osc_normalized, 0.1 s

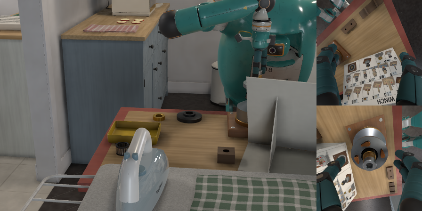R 407 -150 196, 0 0 -100, -93 36 0, 106, tips 0 -61 146, 12 61 147, -12 61 147. L 479 151 303, 0 0 -100, 75 67 0, 126, tips 0 75 145, 12 -74 147, -12 -74 147. Camera 1777 -532 610, -93 4 -35, 4 100 0

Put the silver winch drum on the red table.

[-0.003, 0.005, -0.031, 0.000, 0.000, 0.000, -0.55, 0.000, 0.024, 0.007, 0.000, -0.016, 0.007, 0.000, -0.010, 0.007, 0.000, 0.000, 0.000, 0.000, 0.000, 0.000, -1.00, 0.000, 0.000, 0.000, 0.000, 0.000, 0.000, 0.000, 0.000, 0.000]
